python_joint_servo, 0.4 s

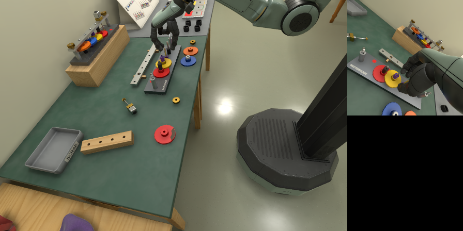R joints -1 14 107 -2 -81 2, 665 28 930, 6 0 -100, 100 -2 6, 28, tips 20 33 149, 31 80 150, 8 80 150, -13 48 80. Torso joints 678. Base. Camera 448 664 1310, 24 -58 -78, -97 -20 -15
arm.servo_j([-0.024, 0.250, 1.865, -0.029, -1.413, 0.042])
arm.gripper.move(0.028)
arm.move_thumb(0.020, 0.033, 0.149)
arm.move_index(0.031, 0.080, 0.150)
arm.move_middle(0.008, 0.080, 0.150)
arm.move_ring(-0.013, 0.048, 0.080)
torso.move(0.678)
base.move(0.000, 0.000, 0.000)

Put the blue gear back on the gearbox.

arm.servo_j([0.049, 0.147, 2.004, 0.025, -1.449, -0.028])
arm.gripper.move(0.029)
arm.move_thumb(0.020, 0.032, 0.149)
arm.move_ring(-0.013, 0.048, 0.079)
